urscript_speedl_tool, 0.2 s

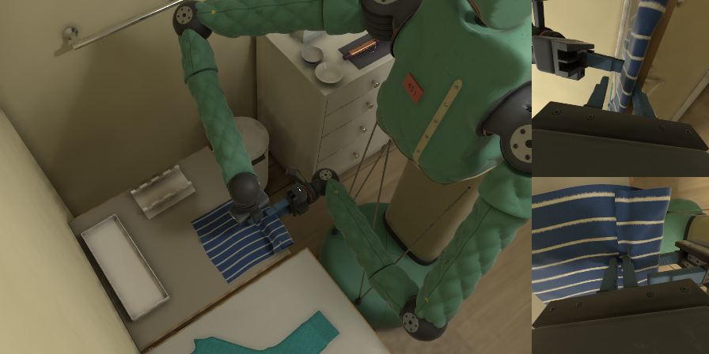R -33 1408 721, 9 99 7, 78 -12 62, 10. L 20 1407 731, -83 5 -55, 5 100 2, 41. Base. Camera 2224, 0 85 53, 100 0 0

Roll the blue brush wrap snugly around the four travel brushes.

speedl(in_tool([-0.002, 0.026, 0.003, 0.00, 0.00, 0.00]), a=5) # right
rq_move(232) # right
speedl(in_tool([0.000, 0.000, 0.000, 0.00, 0.00, 0.00]), a=5) # left
rq_move(160) # left
set_base([0.000, 0.000, 0.00])
